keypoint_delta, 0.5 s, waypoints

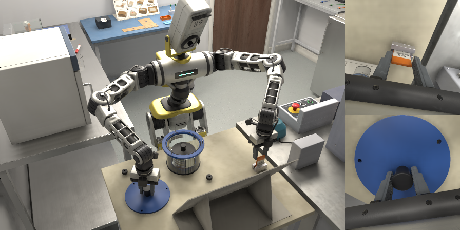R -135 1036 877, 0 100 0, 98 0 -21, 35. L 355 983 1024, 0 100 0, 91 0 41, 41. Base. Camera 1061, -2 59 80, 100 3 0

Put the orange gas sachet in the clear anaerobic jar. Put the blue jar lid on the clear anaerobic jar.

R500455501509501497489501501 L499464499496499499504499503 B500500500
